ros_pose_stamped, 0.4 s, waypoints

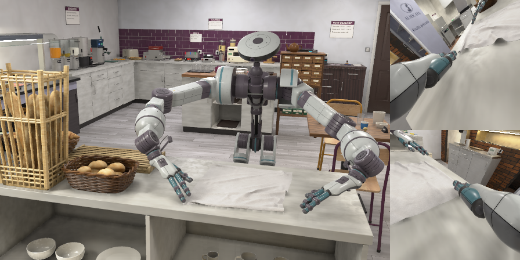R 940 -238 909, -20 32 -93, 82 57 3, 35, tips 73 128 92, 38 177 119, 6 189 126. L 990 373 906, 12 -15 -98, -60 77 -19, 35, tips 72 -128 92, 37 -177 119, 6 -189 125. Camera 2396 191 1599, -94 -23 -27, -24 97 1
right_pose: {position: {x: 0.9404, y: -0.2383, z: 0.9090}, orientation: {x: -0.451, y: -0.872, z: -0.099, w: 0.164}}
right_gripper: {position: 0.0350}
right_thumb: {thumb_x: 0.0728, thumb_y: 0.1280, thumb_z: 0.0916}
right_index: {index_x: 0.0379, index_y: 0.1774, index_z: 0.1194}
right_middle: {middle_x: 0.0059, middle_y: 0.1894, middle_z: 0.1258}
left_pose: {position: {x: 0.9904, y: 0.3726, z: 0.9058}, orientation: {x: -0.324, y: 0.941, z: -0.092, w: 0.033}}
left_gripper: {position: 0.0348}
left_thumb: {thumb_x: 0.0720, thumb_y: -0.1279, thumb_z: 0.0917}
left_index: {index_x: 0.0373, index_y: -0.1770, index_z: 0.1193}
left_middle: {middle_x: 0.0062, middle_y: -0.1893, middle_z: 0.1255}

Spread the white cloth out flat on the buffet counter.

right_pose: {position: {x: 0.9411, y: -0.2382, z: 0.9083}, orientation: {x: -0.451, y: -0.872, z: -0.098, w: 0.165}}
right_gripper: {position: 0.0346}
right_thumb: {thumb_x: 0.0725, thumb_y: 0.1286, thumb_z: 0.0919}
right_index: {index_x: 0.0371, index_y: 0.1766, index_z: 0.1198}
right_middle: {middle_x: 0.0059, middle_y: 0.1895, middle_z: 0.1256}
left_pose: {position: {x: 0.9660, y: 0.3310, z: 0.9220}, orientation: {x: -0.323, y: 0.944, z: -0.059, w: -0.021}}
left_gripper: {position: 0.0350}
left_thumb: {thumb_x: 0.0720, thumb_y: -0.1279, thumb_z: 0.0918}
left_index: {index_x: 0.0368, index_y: -0.1771, index_z: 0.1196}
